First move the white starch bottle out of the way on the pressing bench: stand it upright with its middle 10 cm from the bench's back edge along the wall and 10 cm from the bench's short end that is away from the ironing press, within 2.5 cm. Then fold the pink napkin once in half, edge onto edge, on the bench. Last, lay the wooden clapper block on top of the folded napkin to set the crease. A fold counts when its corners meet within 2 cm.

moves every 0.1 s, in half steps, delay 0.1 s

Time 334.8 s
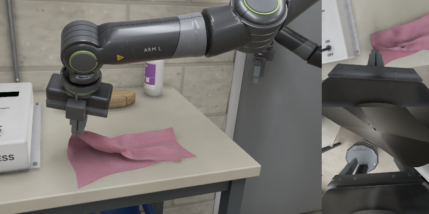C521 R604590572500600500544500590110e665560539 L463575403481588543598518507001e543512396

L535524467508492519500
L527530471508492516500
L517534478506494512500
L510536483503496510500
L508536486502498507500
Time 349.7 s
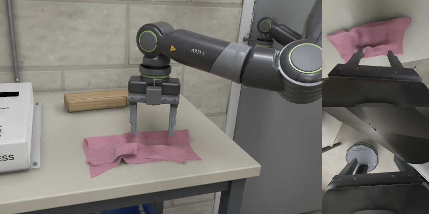C521 R604589572500600500544500590110e664560539 L500583422501600500600499496075e567533392

L476498499499534502500
L477498500500536500500
L477498500500534500500
L479498501499530502500
L482498501499526502500
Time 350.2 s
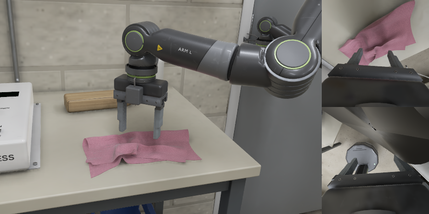C521 R604589572500600500544500590110e664560539 L493583422500600500593500464075e562532396

L492498501500516500500
hold
hold
hold
hold
L502514501500504500497
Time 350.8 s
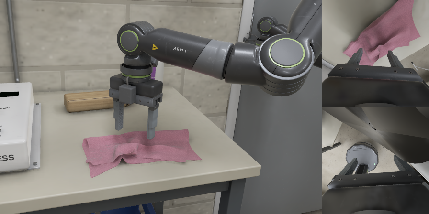C521 R604589572500600500544500590110e665560539 L491583422500600500589500455075e560532398

L502530501500508500500
L502536504499510502500
L502536504497510500500
L503534502498510499500
L502528501500508500507
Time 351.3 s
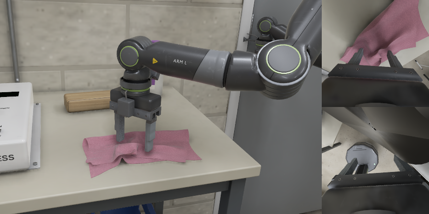C521 R604589572500600500544500590110e664560539 L490592423501600499585499448072e560535401

L502516501
hold
hold
hold
hold
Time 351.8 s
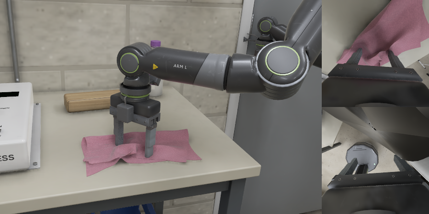C521 R604589572500600500544500590110e664560539 L490595423500600499584500445078e561536403

L504502501498500499509
L506502499
L510504497500500500508
L512504494
L512502494500500497508
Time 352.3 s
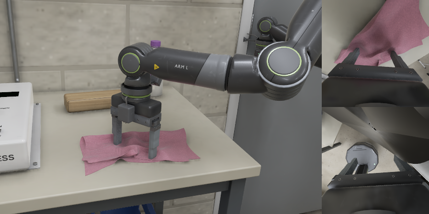C521 R604589572500600500544500590110e664560539 L491595422500600499583500445094e561536402

L512502494
L511504496500500500508
L512502494
L512502494
L512502494
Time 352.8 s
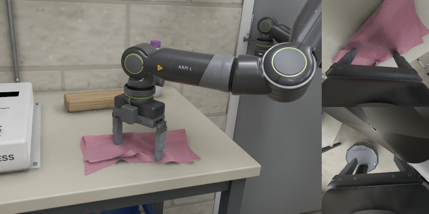C521 R604589572500600500544500590110e664560539 L493595421500600499583500445110e563536400

L512502494
hold
L507502498
hold
hold
L503482500498502499500
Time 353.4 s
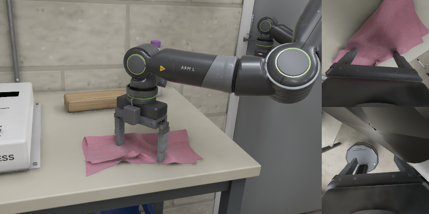C521 R604589572500600500544500590110e664560539 L494595420500600499583500445110e564536399

L499464502498508499490
L491462508500520500460
L487474510500530500460
L483482512500536500460
L483486512501536498460
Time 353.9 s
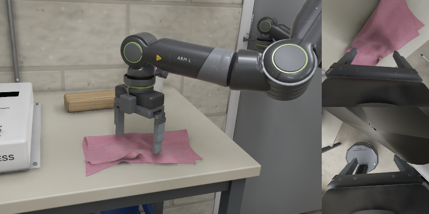C521 R604589572500600500544500590110e664560539 L492588421500600499575499434107e561534399

L485488514503536500460
L486490512502536501460
L487490510500532500465
L490492507500526500500
L494494505
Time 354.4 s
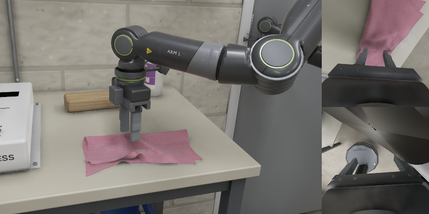C521 R604589572500600500544500590110e665560539 L487586424501600500548499412039e557533403

L500496503500504500500
hold
hold
L478502506499508502517
L456510512499516502500
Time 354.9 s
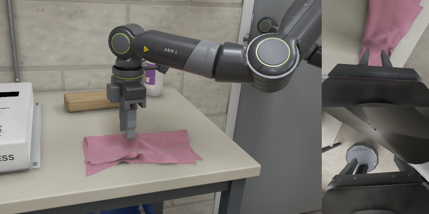C521 R604589572500600500544500590110e665560539 L486585425501600500542499409033e556533404

L449522514499518502500
L458532513499516502500
L477534507
L496532502499502502509
L503520500
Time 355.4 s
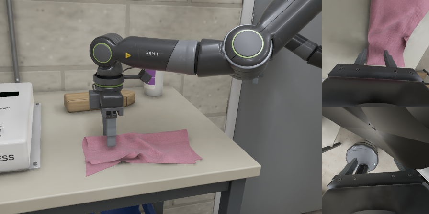C521 R604589572500600500544500590110e665560539 L475592428501600499530499405050e547531415

L503504500499500502508
L505502496
L505502494502500501509
L506502489
L506502492500500500510
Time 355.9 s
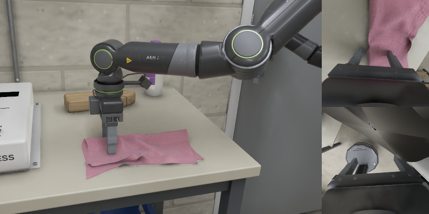C521 R604589572500600500544500590110e664560539 L475595427500600498530499404076e547531416

L507502490
L507500490500498500508
L508500486
L506502489
L507500490
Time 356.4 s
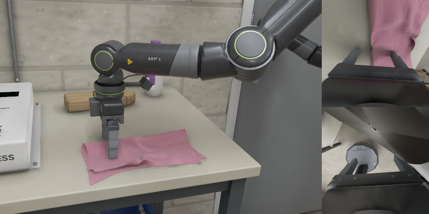C521 R604589572500600500544500590110e664560539 L476595424500600499530499405094e548531414

L507500490500500500500
L506502492
hold
hold
hold
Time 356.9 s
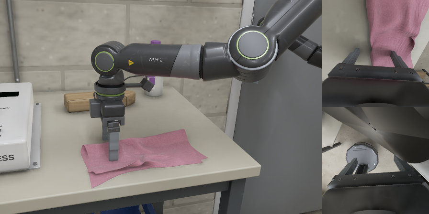C521 R604589572500600500544500590110e664560539 L476595423500600498530499405094e548531412

hold
L502502507504502501500
L499502514507502500500
L496504525507504500500
L494504531
L496504532503504500500
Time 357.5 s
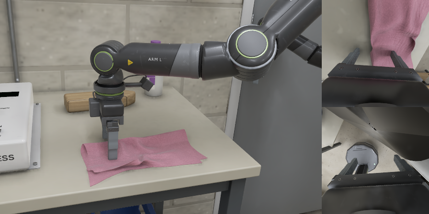C521 R604589572500600500544500590110e664560539 L475595425500600501528501404094e547531413

L497502528503504500500
L498486516
L496468499502500501460
L483460470498498503460
L469466449497496508460
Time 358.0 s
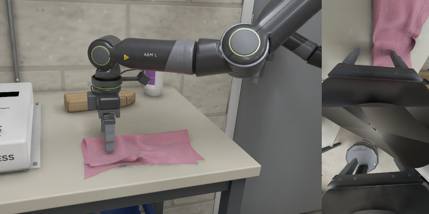C521 R604589572500600500544500590110e664560539 L473592429500600501526501403094e546530416

L462480438497496510500
L460490437496496509500
L470494450497496508466
L480492467498498506500
L494496485
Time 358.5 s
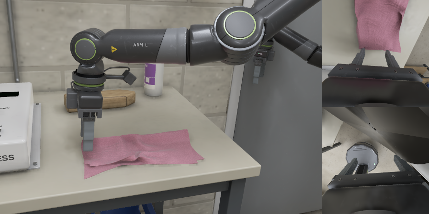C521 R604589572500600500544500590110e665560539 L463587414493600498529500404054e540522413

hold
hold
L503496500
hold
hold
hold
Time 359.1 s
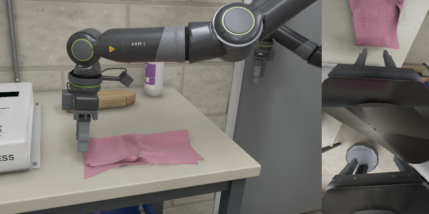C521 R604589572500600500544500590110e665560539 L462587412492600498529500404048e539521413

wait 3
L506496502
hold
hold
L502498501
L502500501
L503514502
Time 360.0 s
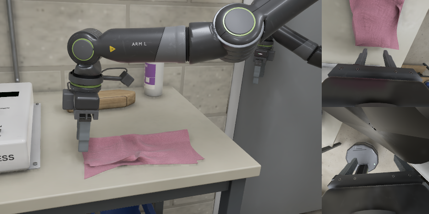C521 R604589572500600500544500590110e665560539 L462587412492600498529500404048e540521412

L503530502497500500500
L502536504
L504530505497500500510
L503516502
hold
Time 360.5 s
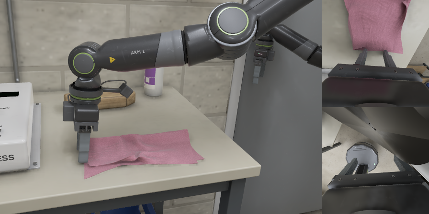C521 R604589572500600500544500590110e665560539 L462594412492600496529499404048e538521417

hold
hold
hold
L504504501498500499511
L505504496
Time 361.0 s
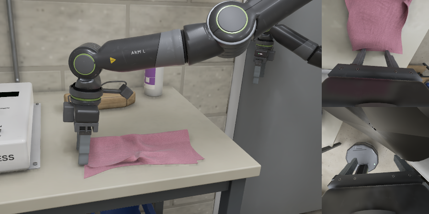C521 R604589572500600500544500590110e664560539 L462594412492600496529499404057e537520418

L508504493500500500509
L507504490
L507504490498500499510
L510504487
L510504490
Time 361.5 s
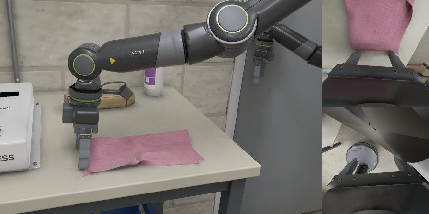C521 R604589572500600500544500590110e664560539 L462594410492600496529499404086e537520417

L511504486
L511504486
hold
hold
hold
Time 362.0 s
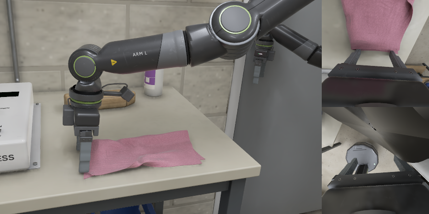C521 R604589572500600500544500590110e664560539 L463594408492600497529499404087e538520415

L507504498497500500507
hold
hold
L507504498498500499500
hold
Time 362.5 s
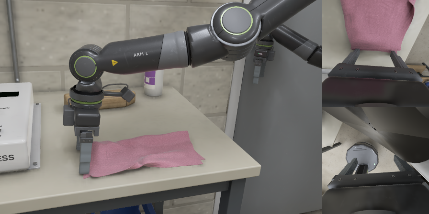C521 R604589572500600500544500590110e664560539 L463594408492600496529499404094e539521414

L507504498
L506504495
hold
L508500496
L510480497
L516458502498500499490
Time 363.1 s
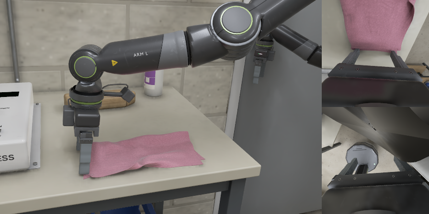C521 R604589572500600500544500590110e664560539 L463594407492600496529499404094e539521414

L544458515502500497460
L578472526504500495460
L596484535503500492460
L598488537504500491460
L580492530504500491471
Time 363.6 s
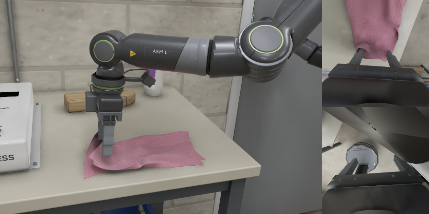C521 R604589572500600500544500590110e665560539 L478587412495600498529499404061e553528401

L556494522
L530496513502500497500
L514498505
hold
hold
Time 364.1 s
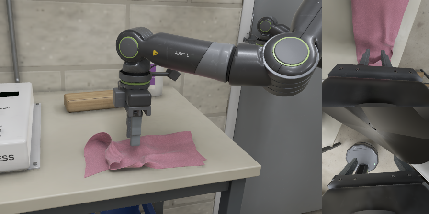C521 R604589572500600500544500590110e664560539 L490586417500600500529500404032e561531396

hold
hold
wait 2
L500498500
hold
hold
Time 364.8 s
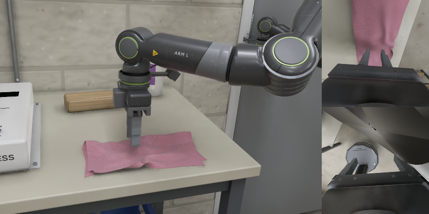C521 R604589572500600500544500590110e664560539 L490586417500600500529500404032e560531396

L504498501
L504502501500498500503
L505514496498498499500
L506524495496498499500
L506528495
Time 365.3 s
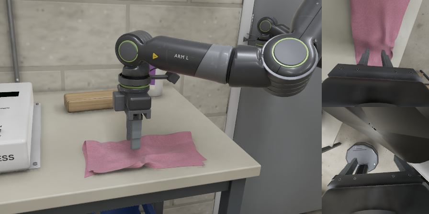C521 R604589572500600500544500590110e665560539 L490588417500600499530499405035e561532396

L506530495496498499500
L507526498
L507518498498498499510
hold
hold
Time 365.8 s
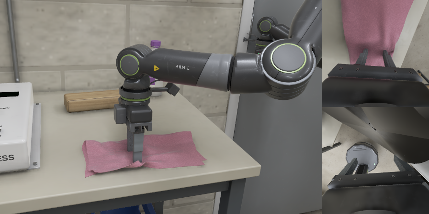C521 R604589572500600500544500590110e665560539 L491594415501600497531497405045e562534399

L503504500
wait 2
L504504498498500499509
L505504494
L506502489497500500518
L507500490491500498500
L507500490488500496509
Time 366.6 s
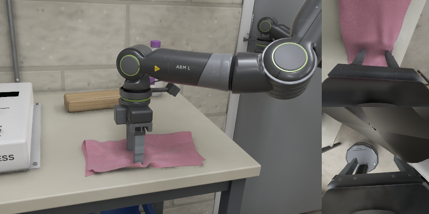C521 R604589572500600500544500590110e664560539 L492594414501600497531497405063e562534398

L508500489488498496500
L507502490494500498509
L507504488498500499500
L508506489504500501508
L508508486509500502500
